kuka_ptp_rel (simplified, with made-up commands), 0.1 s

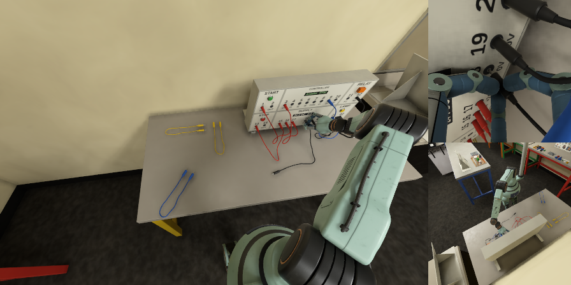R joints 49 69 65 74 48 85, 588 -430 64, 72 21 -66, -69 24 -68, 8, tips 0 -9 130, 12 6 133, -11 5 133. Torso joints 320. Base. Head -9 54. Camera 40 199 762, 58 -9 -81, -15 -99 0

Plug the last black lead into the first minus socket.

PTP_REL {A1 0.27, A2 0.30, A3 2.02, A4 6.67, A5 1.14, A6 -6.36}
GRIP(0.0)
